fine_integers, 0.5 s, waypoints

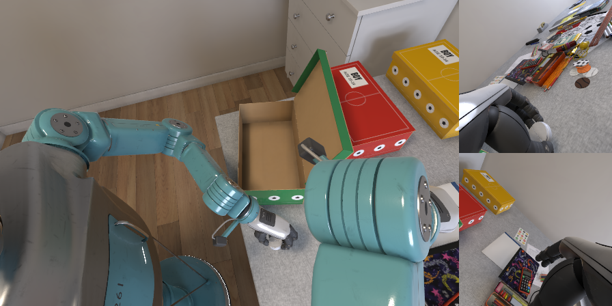R 585 -66 404, 0 0 -100, 100 0 0, 96, tips 15 -12 123, 21 106 124, 4 106 125. L 455 28 94, 2 -15 -99, -93 36 -7, 29, tips 15 -24 124, 21 -67 125, 4 -69 126. Camera 393 -136 784, 1 57 -82, 97 -20 -13
58473,-6578,40403,-22208,-22215,-7,9600,1501,-1190,12311,2123,10561,12426,403,10614,12531,45508,2839,9411,17289,-25279,2088,2892,1536,-2411,12429,2132,-6733,12508,405,-6873,12566

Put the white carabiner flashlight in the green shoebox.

58475,-6582,40397,-22211,-22214,-2,9600,1501,-1189,12311,2123,10560,12426,403,10614,12531,45537,3215,10267,17130,-25396,1975,1463,1576,-3351,12201,2090,-6348,12418,456,-6527,12461
